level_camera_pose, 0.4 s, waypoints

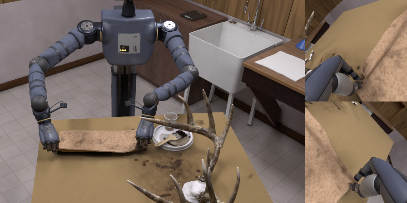R -364 1112 1215, 1 100 -2, 52 -2 -86, 0, tips 13 38 125, 17 50 125, 6 45 63, -10 43 56, -22 42 51. L 14 1114 1276, 0 100 -2, 21 2 98, 0, tips 15 -37 125, 17 -51 126, 6 -45 63, -10 -43 56, -22 -41 51. Camera 2068, 4 56 83, 100 -6 0
R409778554501600498552498414000t500500500i500500500m500500500r500500500l500500500 L504779569500600498521502598000t500500500i500500500m500500500r500500500l500500500

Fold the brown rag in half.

R408771570506599490549488414000t504521492i503482492l501500500 L503772581497599488521512597000t502480492i504520491r500501500l501501501
